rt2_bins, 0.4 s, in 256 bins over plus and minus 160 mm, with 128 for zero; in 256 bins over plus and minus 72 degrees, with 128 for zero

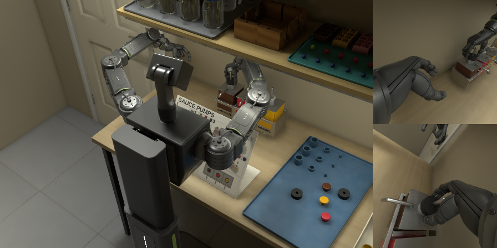R 627 107 201, 0 -1 -100, 41 91 -1, 54, tips 12 6 105, 20 72 106, 5 72 105, -8 34 55, -18 33 50. L 580 359 243, -16 -62 -77, -97 25 0, 49, tips 13 -8 104, 20 -70 106, 5 -70 106, -8 -34 55, -18 -33 50. Base. Camera -767 -805 1391, 56 50 -66, 62 -78 -6

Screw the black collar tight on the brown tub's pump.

0 128 128 128 128 128 134 84 128 128 128 128 128 128 128 128 128 128 128 128 128 128 128 128 128 128 128 128 128 101 128 128 128 128 128 128 128 128 128 128 128 128 128 128 128 128 128 128
